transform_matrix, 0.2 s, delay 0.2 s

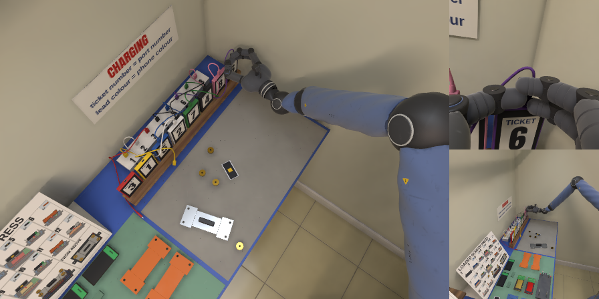R 262 -1285 1005, 46 -88 -8, -88 -47 11, 0, tips 0 -9 157, 15 0 157, -15 15 164. Base. Camera 427 -610 1880, -8 -35 -94, -98 19 1
matrix: 0.133 -0.876 0.463 0.262 -0.024 -0.470 -0.882 -1.285 0.991 0.106 -0.084 1.005; gripper: 0.000; thumb: 0.000 -0.009 0.157; index: 0.015 0.000 0.157; middle: -0.015 0.015 0.164
base: 0.000 0.000 0.000

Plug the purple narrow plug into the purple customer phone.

matrix: 0.130 -0.907 0.401 0.261 -0.043 -0.409 -0.912 -1.285 0.991 0.101 -0.092 0.997; thumb: 0.000 0.003 0.149; index: 0.015 -0.007 0.154; middle: -0.015 -0.003 0.153
